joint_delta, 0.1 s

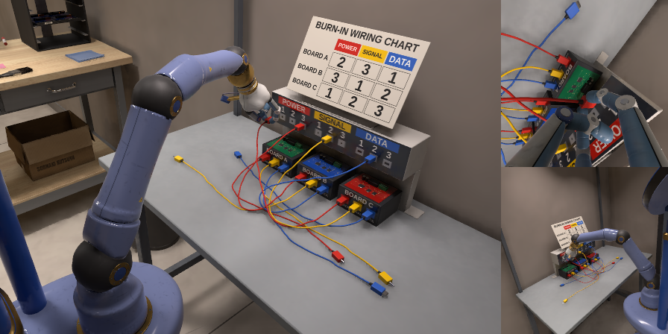R joints -11 28 12 71 -21 51 26, 682 169 1035, 55 1 -84, 83 5 55, 22, tips 0 28 102, 14 4 143, -15 4 143. Torso joints 415. Base. Camera -133 -618 1569, 59 61 -53, 73 -68 3

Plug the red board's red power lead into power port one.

R486521487477486503525485t500500500i485498493m516498492 B500500500
